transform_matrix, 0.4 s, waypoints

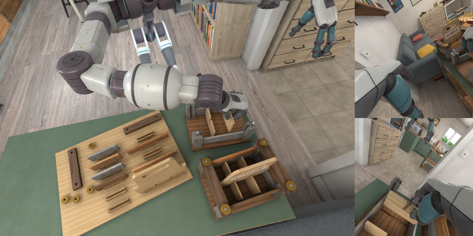R 801 134 891, 0 1 -100, 15 99 1, 0, tips 21 49 153, 33 70 154, 8 69 154. L 679 499 1045, 0 1 -100, -100 -1 0, 119, tips 21 14 152, 30 -130 154, 6 -130 154. Camera 1088 -155 1523, -49 11 -86, 34 94 -7
right matrix: -0.988 0.151 0.001 0.801 0.151 0.988 0.005 0.134 -0.001 0.006 -1.000 0.891; gripper: 0.000; thumb: 0.021 0.049 0.153; index: 0.033 0.070 0.154; middle: 0.008 0.069 0.154
left matrix: 0.006 -1.000 0.003 0.679 -1.000 -0.006 0.006 0.499 -0.006 -0.003 -1.000 1.045; gripper: 0.119; thumb: 0.021 0.014 0.152; index: 0.030 -0.130 0.154; middle: 0.006 -0.130 0.154

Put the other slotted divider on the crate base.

right matrix: -0.989 0.151 -0.004 0.801 0.151 0.988 -0.029 0.136 0.000 -0.030 -1.000 0.843; thumb: 0.024 0.081 0.139; index: 0.030 0.053 0.147; middle: 0.007 0.052 0.145
left matrix: 0.006 -1.000 0.003 0.679 -1.000 -0.006 0.006 0.499 -0.006 -0.003 -1.000 1.046
